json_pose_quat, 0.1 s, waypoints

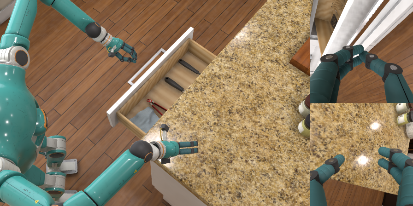R 709 -172 368, 66 25 -71, 76 -24 61, 59, tips 0 -39 145, 12 37 147, -12 38 146. L 539 362 129, 71 -34 -62, -68 -8 -73, 0, tips 0 4 145, 12 -4 147, -12 -4 147. Camera 581 -570 1591, 3 43 -90, 100 -8 -1
{"right": {"position": [0.709, -0.172, 0.368], "rotation": [0.128, 0.703, 0.602, 0.357], "gripper": 0.059, "thumb": [0.000, -0.039, 0.145], "index": [0.012, 0.037, 0.147], "middle": [-0.012, 0.038, 0.146]}, "left": {"position": [0.539, 0.362, 0.129], "rotation": [0.160, -0.612, 0.661, -0.404], "gripper": 0.000, "thumb": [0.000, 0.004, 0.145], "index": [0.012, -0.004, 0.147], "middle": [-0.012, -0.004, 0.147]}}

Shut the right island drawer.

{"right": {"gripper": 0.060, "index": [0.012, 0.038, 0.147]}, "left": {"position": [0.539, 0.361, 0.114], "rotation": [0.165, -0.609, 0.654, -0.417], "gripper": 0.001, "thumb": [0.000, 0.003, 0.145], "index": [0.012, -0.003, 0.146], "middle": [-0.012, -0.002, 0.146]}}
